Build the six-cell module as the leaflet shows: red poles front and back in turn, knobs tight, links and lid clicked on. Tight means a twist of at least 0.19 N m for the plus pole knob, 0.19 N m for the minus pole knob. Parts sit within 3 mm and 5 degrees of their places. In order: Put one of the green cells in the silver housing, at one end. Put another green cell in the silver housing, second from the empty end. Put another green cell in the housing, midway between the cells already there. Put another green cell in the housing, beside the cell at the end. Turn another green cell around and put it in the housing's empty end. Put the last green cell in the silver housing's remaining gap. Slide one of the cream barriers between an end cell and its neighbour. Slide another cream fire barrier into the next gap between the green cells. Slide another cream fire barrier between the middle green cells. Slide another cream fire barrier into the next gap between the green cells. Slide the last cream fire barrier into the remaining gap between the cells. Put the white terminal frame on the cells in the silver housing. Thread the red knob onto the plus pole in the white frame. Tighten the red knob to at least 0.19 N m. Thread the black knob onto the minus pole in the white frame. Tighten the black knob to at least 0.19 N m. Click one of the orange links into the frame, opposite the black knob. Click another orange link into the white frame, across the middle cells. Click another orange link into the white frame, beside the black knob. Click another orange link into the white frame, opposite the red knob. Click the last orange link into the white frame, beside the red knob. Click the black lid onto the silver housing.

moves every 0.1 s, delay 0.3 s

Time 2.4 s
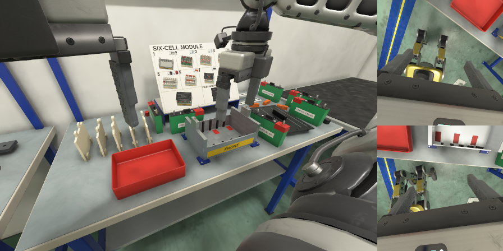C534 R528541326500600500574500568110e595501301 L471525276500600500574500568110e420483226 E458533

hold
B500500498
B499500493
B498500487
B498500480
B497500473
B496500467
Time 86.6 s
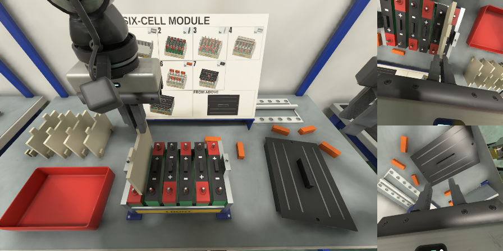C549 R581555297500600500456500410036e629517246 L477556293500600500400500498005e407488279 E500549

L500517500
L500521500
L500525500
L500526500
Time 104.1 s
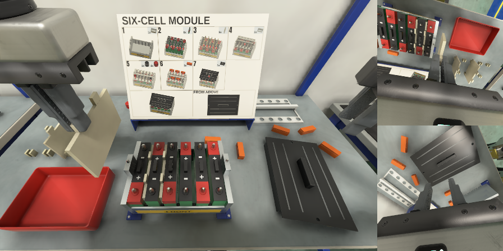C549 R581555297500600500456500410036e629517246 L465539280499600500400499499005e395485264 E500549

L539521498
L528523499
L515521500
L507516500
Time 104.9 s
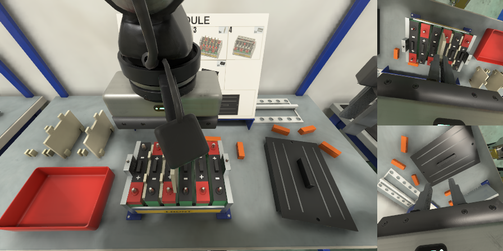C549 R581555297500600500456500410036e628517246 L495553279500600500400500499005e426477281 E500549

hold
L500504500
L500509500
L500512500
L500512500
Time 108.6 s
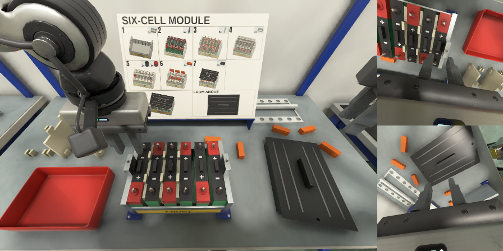C549 R581555297500600500456500410036e629517246 L465565290501600500400501499028e396490270 E500549

L451498519e474529475
L451498519
L451498520
L451498520e487522483
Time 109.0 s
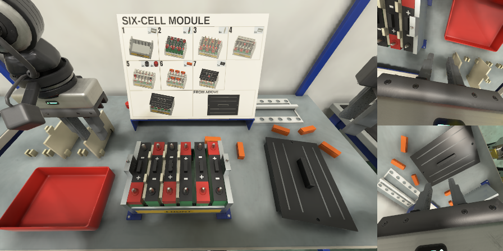C549 R581555297500600500456500410036e628517246 L444564298501600500400501499028e382502258 E500549

L451499519
L451502519
L453505518
L461511516
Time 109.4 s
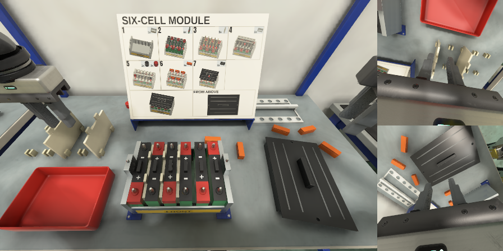C549 R581555297500600500456500410036e628517246 L422563306501600500400501499028e375512250 E500549

L471517512
L483518507
L493516503
L498509501
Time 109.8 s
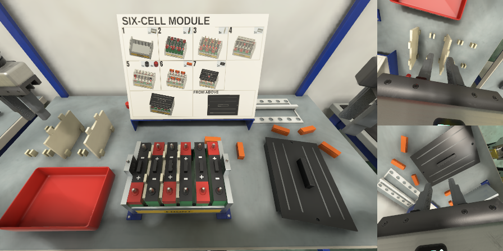C549 R581555297500600500456500410036e629517246 L404567312501600500400501499028e374516247 E500549

hold
hold
L500509501
L500518501
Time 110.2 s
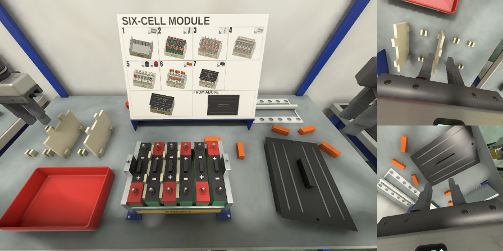C549 R581555297500600500456500410036e629517246 L401572314500600500400500499028e374518247 E500549

L500521500
L501518500
L500513500
L500507500
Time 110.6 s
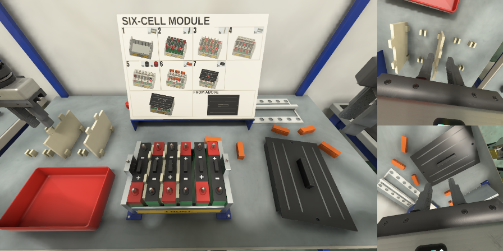C549 R581555297500600500456500410036e628517246 L401576314500600500400500499028e374518247 E500549

L500504500
hold
L500501500
L500501500500500500472
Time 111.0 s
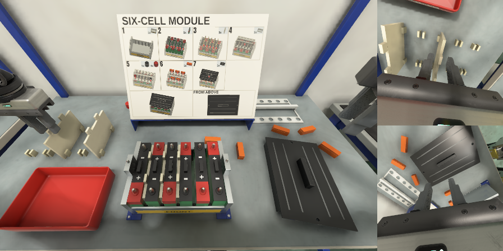C549 R581555297500600500456500410036e629517246 L401582314500600500400500499028e374519248 E500549

hold
hold
hold
L499498500
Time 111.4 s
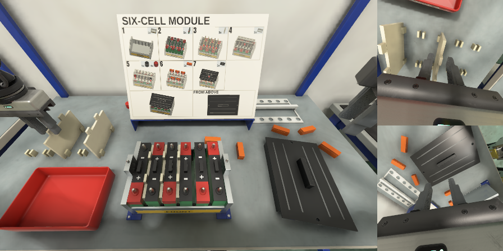C549 R581555297500600500456500410036e628517246 L401583314500600500400500499014e374520248 E500549

L499492500
L499485500
L500479500
L502475500
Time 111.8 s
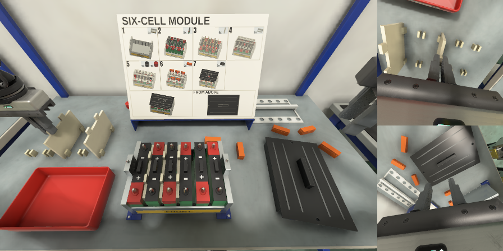C549 R581555297500600500456500410036e629517246 L401582314501600500400501499005e374519247 E500549

L508469498
L515464495
L525463491
L533466488
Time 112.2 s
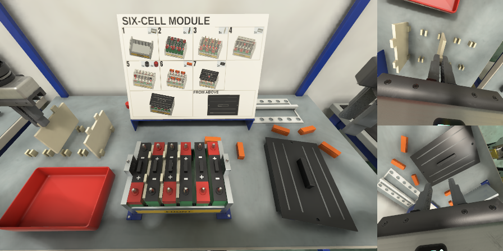C549 R581555297500600500456500410036e629517246 L402571313500600500400500498005e374518247 E500549

L539471487
L542475486
L544479485
L546482484
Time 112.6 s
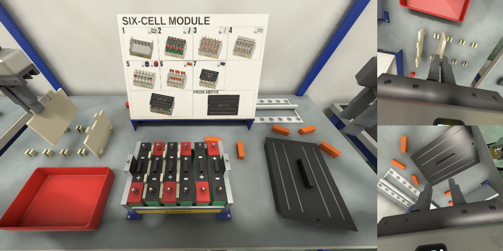C549 R581555297500600500456500410036e629517246 L416556309500600500400500498005e376512250 E500549

L547485484
L547488484e517476518
L548490484e521474519
L548492484e524475520
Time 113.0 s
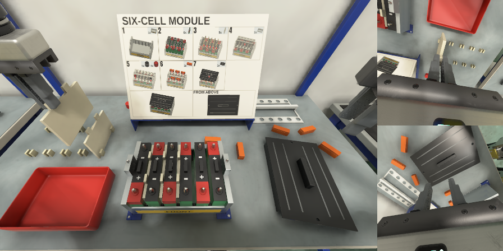C549 R581555297500600500456500410036e629517246 L433548303500600500400500499005e379507255 E500549

L549495484e527476521
L549498484e531476522
L549500484
L549503483
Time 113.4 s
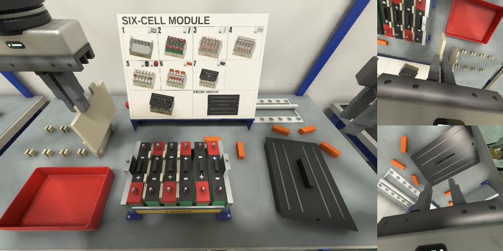C549 R581555297500600500456500410036e628517246 L457544295499600500400499499005e391493267 E500549

L549505483
L549507484
L549508485
L548509485e548486511
